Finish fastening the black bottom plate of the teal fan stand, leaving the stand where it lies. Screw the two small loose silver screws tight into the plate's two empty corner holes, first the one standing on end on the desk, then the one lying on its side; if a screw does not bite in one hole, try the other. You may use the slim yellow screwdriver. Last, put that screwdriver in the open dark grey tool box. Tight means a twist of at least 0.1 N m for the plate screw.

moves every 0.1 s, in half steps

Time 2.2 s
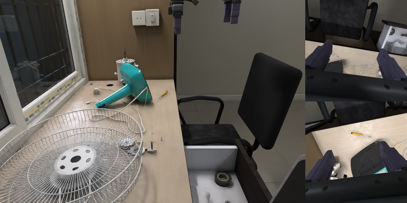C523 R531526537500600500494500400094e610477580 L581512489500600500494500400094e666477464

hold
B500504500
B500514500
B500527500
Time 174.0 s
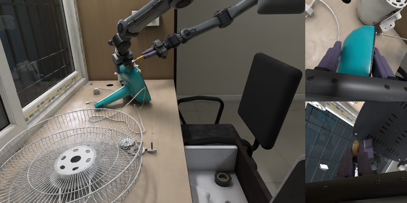C523 R485560564414531460550567445012e615514613 L458572540491576564585473545060e523483459

R504502501593466540500
R504502501596466542500
R504502501594466542500
R504502499594464542500e474454504
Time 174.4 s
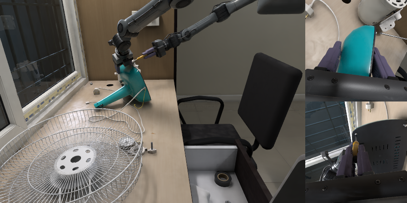C523 R485560565414532460531595509012e610506616 L458572540491576564585473545060e523483459

R502502500596466542500
R502502500594466542500
R504502499593466540500
R504502501594466542500
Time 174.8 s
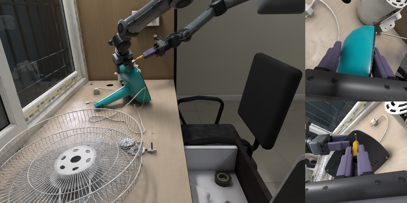C523 R485559565414532461486559580012e605496615 L458572540491576564585473545060e523482459

R504502499594464542500e480470489
R504502501596466542500e491484495
R504502501596466542500e498496498
R504504501587468537500e500500500
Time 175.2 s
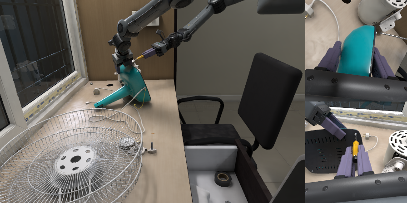C523 R485560565414533461455484588012e602492614 L458572540491576564585473545060e523482459

R504502499554480524500
hold
hold
hold
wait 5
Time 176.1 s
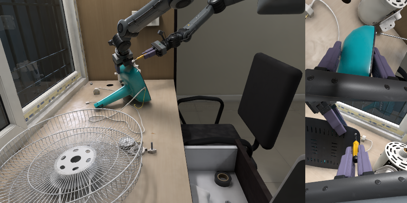C523 R485560565414532461451468581012e602491613 L458572540491576564585473545060e523483458

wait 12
R502504500
R500506498
R499504496
R500504498
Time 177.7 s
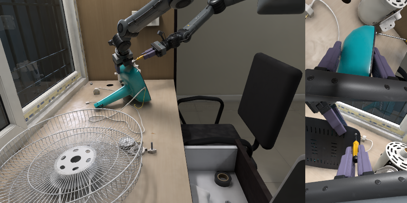C523 R484560564414532461451468581012e602492612 L458572540491576564585473545060e523483459

R500504498
R499504496
R497504496
R498504498
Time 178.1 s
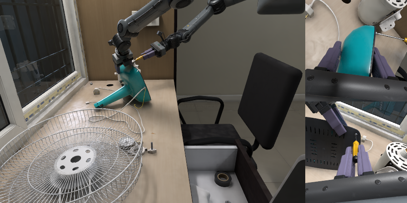C523 R484561564414532461452468581012e601493611 L458572540491576564585473545060e523483459

hold
hold
R497502496
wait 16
R497504496
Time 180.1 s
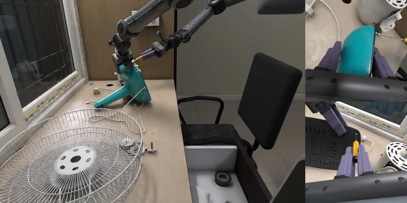C523 R484561564414532461451468581012e601493611 L458572540490576564585473545060e523483459

R495504495493502497500
R495504495461514482500
R495504495423528463500
R497504492406534458500
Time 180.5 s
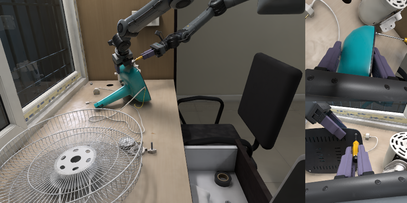C523 R483561564414533461455490589012e603497612 L458572540490576564585473545060e523483459

R497504492404536456500
R497504492404536456500
R497504492402536457500
R497504492402538457500
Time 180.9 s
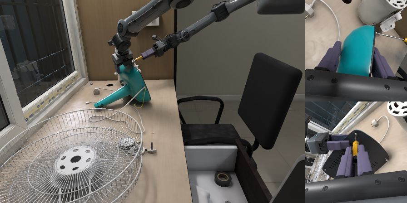C523 R483561564414532460493571571012e609506613 L458572540490576564585473545060e523483459

R497504494402538457500
R495504495402536457500
R495504495402536457500
R495504495404536456500
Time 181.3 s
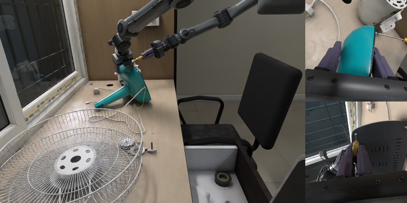C523 R483560564414531460533594502012e613515610 L457572540490576564585473545060e523483459

R497504494404536456500
R497504494402536455500
R497506494402536455500
R497506494402536457500e504524461
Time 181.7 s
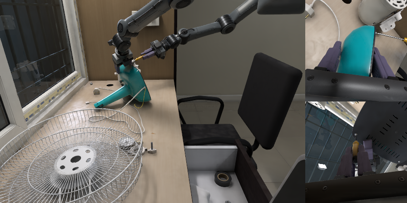C523 R483560564414531460551554433012e617523603 L458572540490576564585473545060e523483459

R497506494404536456500
R497506494404536454500
R497506494402536455500
R497506494402536455500
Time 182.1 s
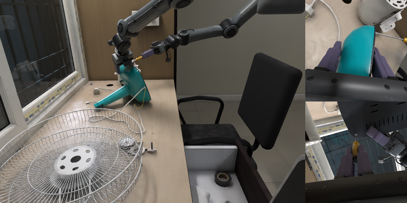C523 R483560564413531461534478409012e618528595 L457572540490576564585473545060e523483459

R497506494402536455500
R497506494402536457500
R499508494404536456500
R499506492404536456500
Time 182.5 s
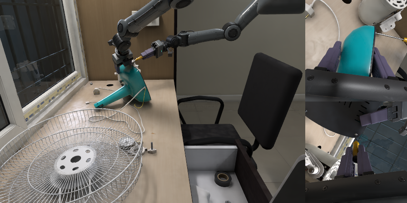C523 R483560564413531461494416446012e618531584 L458572540490576564585473545060e523483459

R499506492402536457500e492500465
R499506492402536457500e494496489
R497506494402536457500e491494497
R497504494402534455500e491494497
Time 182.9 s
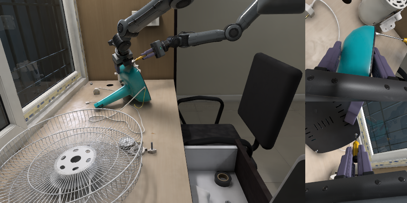C523 R483560564413532462462408511012e618532579 L458572540490576564585473545060e523482459

R497504494408532458500e491494497
R497504492443522474500
R497504492480508491500
hold
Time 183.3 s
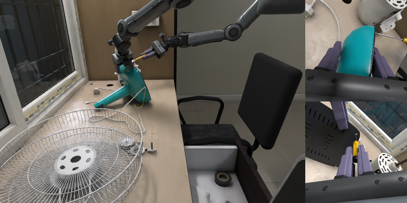C523 R483561564414532461450439561012e618532578 L458572540490576564585473545060e523483459

hold
R497504494
hold
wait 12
R501502496511496504500
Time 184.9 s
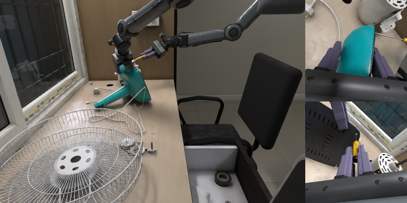C523 R483561564414532461450439561012e618532578 L458572540490576564585473545060e523483459

R506500499526490510500
R510498502547482519500e511504533
R515496506567474528500e515504546
R511498506582470536500e512498551
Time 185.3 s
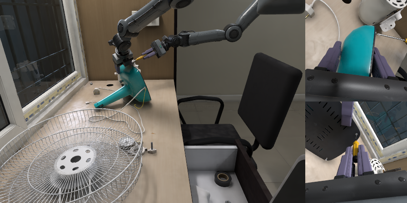C523 R484560564414533461455415529012e620533585 L458572540490576564585473545060e523482458

R506500501591466540500
R504500499594464542500
R504500501594466542500
R504502501594466542500
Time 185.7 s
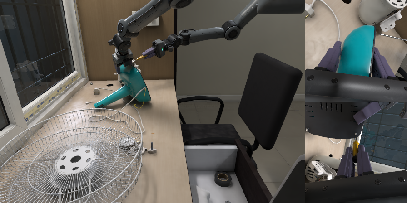C523 R485560564413531462487411456012e621530595 L458572540490576564585473545060e523482458

R504502499594464542500
R502500502596464542500
R502502502596466542500
R504502499594466542500e488466540
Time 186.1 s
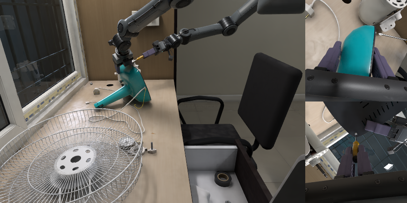C523 R485559564413531461529466410012e619524604 L458572540490576564585473545060e523482458

R504502499593466540500
R504502501593466540500
R504502499594466542500
R504502499596466542500
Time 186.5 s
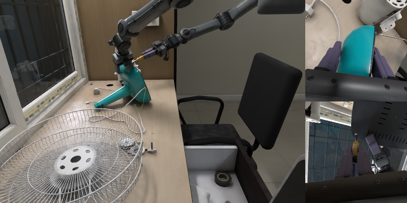C523 R485560564414531460550543425012e615516611 L458572540490576564585473545060e523482458

R504500499596466542500
R504502499594466542500e478454518
R504502501594464542500
R504502501596464542500
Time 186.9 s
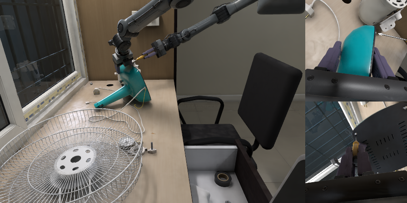C523 R485560564414531460538592490012e611507615 L458572540490576564585473545060e523482458

R504502499593466540500
R504502499594466542500
R504502499596466542500
R504504501596466542500
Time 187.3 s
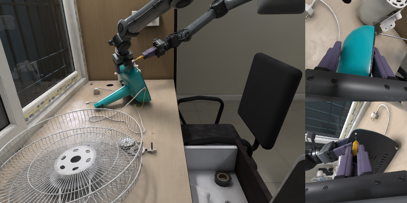C523 R485560564414533460501579562012e606498615 L458572540490576564585473545060e523482458

R502502502594466542500
R502502502594464542500e484474490
R504502501594466542500e493488495
R504502501594466542500e498496498
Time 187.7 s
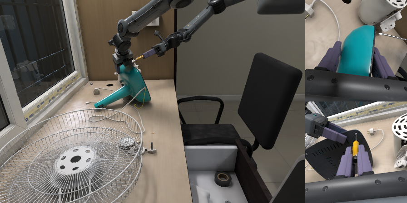C523 R485560564414532461463513592012e602492613 L458572540490576564585473545060e523482458

R504502499589468539500e500500500
R502502502554480524500
hold
hold
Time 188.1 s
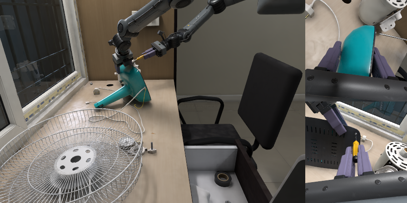C523 R485560564414532461451468581012e602492613 L458572540490576564585473545060e523482458

R504502499502500500500
hold
hold
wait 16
R502502500
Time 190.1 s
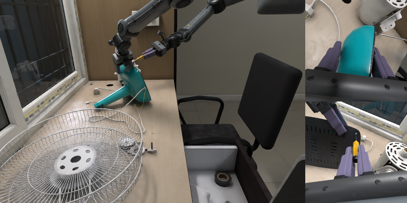C523 R485560564414533461451467581012e602492613 L458572540490576564585473545060e523482458

R500502498500500498500
R500502498
R500502500
R500504498
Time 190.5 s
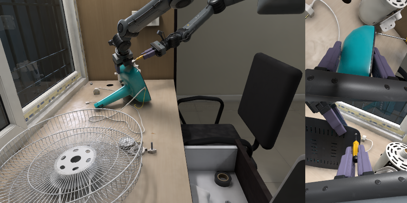C523 R484560564414533461451467581012e601492612 L458572540490576564585473545060e523482458

R497506496
R497506496
R498504498
hold
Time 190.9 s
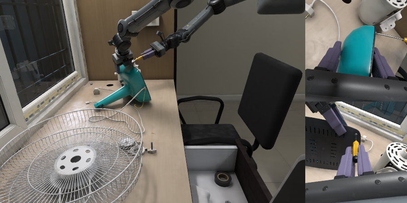C523 R483561564414533461451467581012e601493611 L458572540490576564585473545060e523482459

hold
hold
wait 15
R497504494
R495504495493502497500
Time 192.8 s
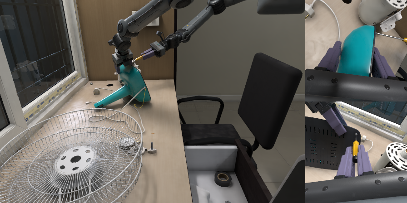C523 R483561564414533461451467581012e601493611 L458572540490576564585473545060e523482459

R495504495459516482500
R497504492424528465500
R497504492408534458500
R497504492404536456500
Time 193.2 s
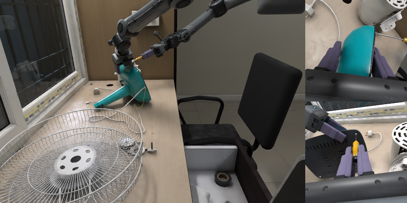C523 R483561564414533460465519592012e605499613 L457572540490576564585473545060e523482459

R497504492402536457500
R497504492402538455500
R497502492402538455500
R497504492402536457500
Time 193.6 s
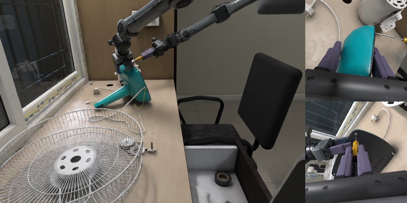C523 R483560563415533460505582557012e610508612 L457572540490576564585473545060e523482459

R497504494402536457500
R495504495402536457500
R495504495404536456500
R497504492404538456500
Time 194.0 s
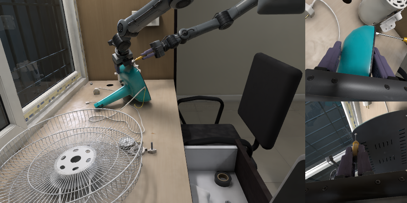C523 R483560563414531459541590483012e614517608 L457572540490576564585473545060e523482459

R497504494402538455500
R497504494402536457500
R497504494404536456500
R497504494404536456500
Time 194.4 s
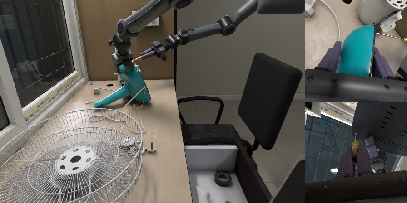C523 R483560563414531460549537421012e617525600 L457572540490576564585473545060e523482459

R497506496402536457500
R497506496402536457500e497514456
R497506494402536455500
R497504494402536455500
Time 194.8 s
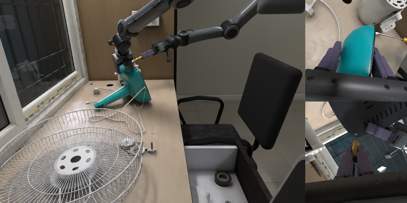C523 R483560564413531461525458412012e618529591 L457572540490576564585473545060e523482459

R497506494402536457500
R497506494402536457500
R497506494402536457500
R497506494404536456500e493500469
